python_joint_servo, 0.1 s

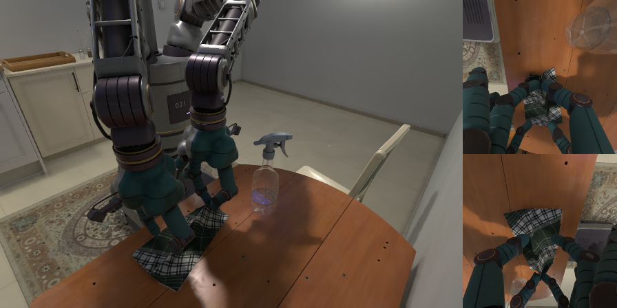R joints 6 53 -34 80 17 47 140, 715 -503 850, -1 9 -100, -100 -4 1, 54, tips 0 -42 232, 37 164 207, 0 40 235, -37 165 206. L joints -19 85 37 55 -60 70 -113, 704 -337 854, 0 0 -100, 100 6 0, 0, tips 0 18 232, 37 -138 227, 0 -10 235, -37 -124 232. Torso joints 120. Camera 1115 -720 1354, -56 64 -53, 74 67 2
right.servo_j([0.107, 0.921, -0.589, 1.389, 0.301, 0.822, 2.443])
right.gripper.move(0.054)
right.move_thumb(0.000, -0.042, 0.232)
right.move_index(0.037, 0.164, 0.207)
right.move_middle(0.000, 0.040, 0.235)
right.move_ring(-0.037, 0.165, 0.206)
left.servo_j([-0.338, 1.485, 0.643, 0.966, -1.051, 1.218, -1.981])
left.gripper.move(0.000)
left.move_thumb(0.000, 0.018, 0.232)
left.move_index(0.037, -0.138, 0.227)
left.move_middle(0.000, -0.010, 0.235)
left.move_ring(-0.037, -0.124, 0.232)
torso.move(0.120)

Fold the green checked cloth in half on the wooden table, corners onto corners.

right.servo_j([0.105, 0.940, -0.601, 1.354, 0.292, 0.848, 2.458])
right.gripper.move(0.040)
right.move_thumb(0.000, -0.033, 0.232)
right.move_index(0.037, 0.164, 0.206)
right.move_middle(0.000, 0.031, 0.235)
right.move_ring(-0.037, 0.164, 0.207)
left.servo_j([-0.338, 1.486, 0.643, 0.965, -1.051, 1.218, -1.981])
left.move_thumb(0.000, 0.004, 0.226)
left.move_index(0.037, -0.142, 0.224)
left.move_middle(0.000, 0.012, 0.225)
